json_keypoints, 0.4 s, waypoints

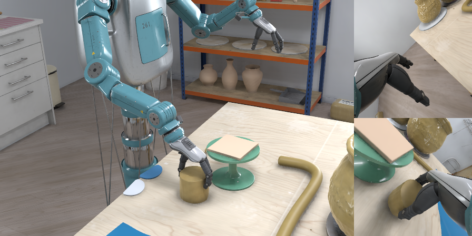R 553 -477 904, -1 0 -100, 99 -12 -1, 83, tips 15 -3 124, 21 94 126, 3 94 125. L 476 356 1080, 0 0 -100, -100 0 0, 96, tips 15 12 123, 21 -106 124, 4 -106 125. Camera 1134 -1548 1664, -46 78 -41, 87 49 -4
{"right": {"points": [553.5, -477.5, 1023.9, 501.8, -471.4, 904.2, 603.7, -483.5, 903.6], "thumb": [15.4, -3.5, 124.5], "index": [20.9, 93.9, 125.5], "middle": [3.5, 94.3, 125.4]}, "left": {"points": [475.9, 356.4, 1199.7, 417.7, 356.4, 1079.8, 533.7, 356.4, 1079.5], "thumb": [15.1, 11.9, 123.1], "index": [21.2, -105.6, 124.3], "middle": [4.1, -106.1, 125.3]}}

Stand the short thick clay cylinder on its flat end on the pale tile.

{"right": {"points": [557.3, -473.1, 1120.3, 514.3, -467.8, 1000.1, 601.6, -478.4, 1000.5], "thumb": [17.0, 38.4, 124.0], "index": [19.9, 62.9, 123.2], "middle": [3.9, 74.7, 123.4]}, "left": {"points": [474.8, 357.1, 1200.2, 416.7, 356.9, 1080.3, 532.7, 357.0, 1080.2]}}
